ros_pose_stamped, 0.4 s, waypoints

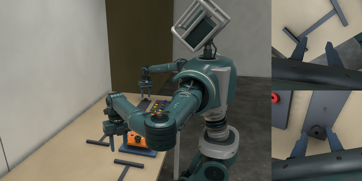R 550 -470 62, 1 2 -100, 75 66 2, 44. L 304 367 168, 0 0 -100, -68 -73 0, 44. Base. Camera -129 1049 699, 42 -84 -34, -90 -44 -4
right_pose: {position: {x: 0.5502, y: -0.4700, z: 0.0618}, orientation: {x: -0.411, y: -0.912, z: -0.011, w: 0.001}}
right_gripper: {position: 0.0440}
left_pose: {position: {x: 0.3036, y: 0.3673, z: 0.1679}, orientation: {x: -0.931, y: 0.364, z: 0.001, w: 0.001}}
left_gripper: {position: 0.0438}
base: {forward: 0.0000, left: 0.0000, turn_left: 0.000}

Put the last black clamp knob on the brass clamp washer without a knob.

right_pose: {position: {x: 0.5536, y: -0.4764, z: 0.0496}, orientation: {x: -0.411, y: -0.912, z: -0.009, w: -0.002}}
left_pose: {position: {x: 0.3036, y: 0.3673, z: 0.1679}, orientation: {x: -0.931, y: 0.364, z: 0.001, w: 0.000}}
base: {forward: 0.0001, left: 0.0000, turn_left: 0.000}
